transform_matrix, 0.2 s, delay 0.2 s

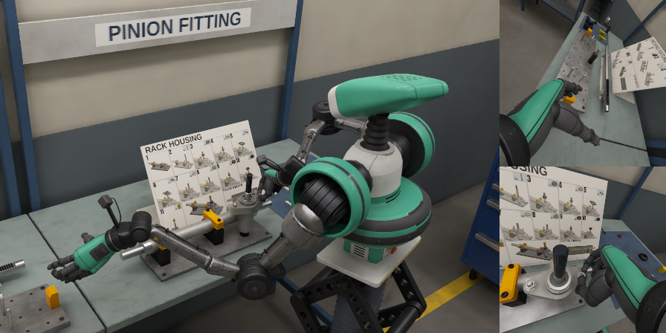R 356 22 138, 29 23 -93, 66 -75 3, 1, tips 18 35 107, 19 58 109, 6 45 62, -10 42 56, -22 42 51. L 525 608 163, 88 -3 -48, 13 -95 30, 96, tips 15 12 123, 21 -106 124, 4 -106 125, -13 -107 122, -28 -104 102. Base. Camera -489 1260 1091, 51 -71 -49, -78 -62 8
right matrix: 0.689 0.663 0.293 0.356 0.624 -0.748 0.228 0.022 0.370 0.026 -0.929 0.138; gripper: 0.001; thumb: 0.018 0.035 0.107; index: 0.019 0.058 0.109; middle: 0.006 0.045 0.062; ring: -0.010 0.042 0.056; little: -0.022 0.042 0.051
left matrix: 0.467 0.127 0.875 0.525 0.322 -0.946 -0.034 0.608 0.824 0.298 -0.482 0.163; gripper: 0.096; thumb: 0.015 0.012 0.123; index: 0.021 -0.106 0.124; middle: 0.004 -0.106 0.125; ring: -0.013 -0.107 0.122; little: -0.028 -0.104 0.102
base: 0.000 0.000 0.000

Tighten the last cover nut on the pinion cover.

right matrix: 0.689 0.663 0.291 0.355 0.624 -0.748 0.227 0.021 0.368 0.026 -0.929 0.137; gripper: 0.003; thumb: 0.018 0.033 0.107; index: 0.019 0.059 0.109; ring: -0.010 0.043 0.056
left matrix: 0.466 0.127 0.875 0.524 0.321 -0.946 -0.034 0.608 0.824 0.297 -0.482 0.163
